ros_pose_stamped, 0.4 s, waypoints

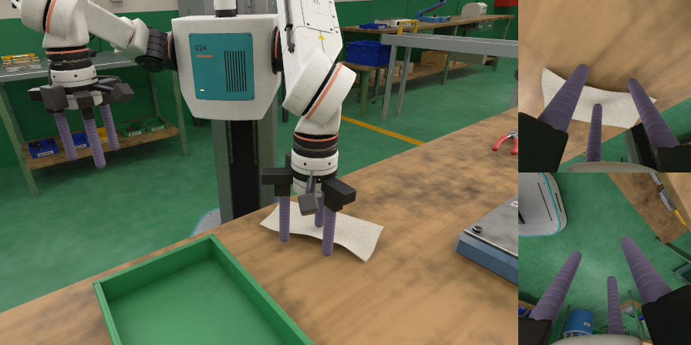R 632 -102 945, 0 0 -100, 72 69 0, 70. L 677 300 839, 0 0 -100, 20 -98 0, 69. Camera 1143 314 1198, -87 -18 -46, -19 98 -3
right_pose: {position: {x: 0.6316, y: -0.1023, z: 0.9451}, orientation: {x: 0.394, y: 0.919, z: 0.002, w: 0.001}}
right_gripper: {position: 0.0701}
left_pose: {position: {x: 0.6773, y: 0.3002, z: 0.8390}, orientation: {x: 0.995, y: 0.100, z: -0.003, w: 0.002}}
left_gripper: {position: 0.0695}

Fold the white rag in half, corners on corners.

right_pose: {position: {x: 0.6320, y: -0.1024, z: 0.9449}, orientation: {x: 0.394, y: 0.919, z: 0.002, w: 0.001}}
left_pose: {position: {x: 0.6770, y: 0.3001, z: 0.8352}, orientation: {x: 0.995, y: 0.099, z: -0.002, w: 0.001}}
